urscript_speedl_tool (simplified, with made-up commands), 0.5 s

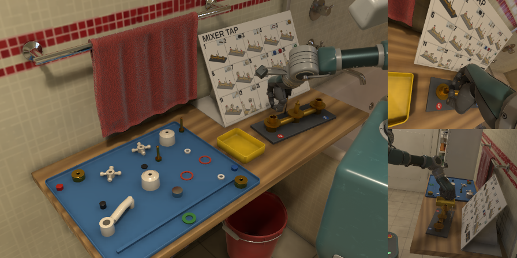R 247 605 979, 0 100 0, -16 0 99, 5, tips 17 33 106, 18 60 109, 6 45 64, -10 42 57, -22 41 52. Base. Camera 698, 0 57 82, 100 -1 0

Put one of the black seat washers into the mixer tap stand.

speedl(in_tool([-0.005, 0.004, 0.030, 0.00, 0.00, 0.00]), a=5)
rq_move(255)
set_thumb([0.000, 0.000, 0.000])
set_index([0.000, 0.000, 0.000])
set_middle([0.000, 0.000, 0.000])
set_ring([0.000, 0.000, 0.000])
set_little([0.000, 0.000, 0.000])
set_base([0.000, 0.000, 0.000])
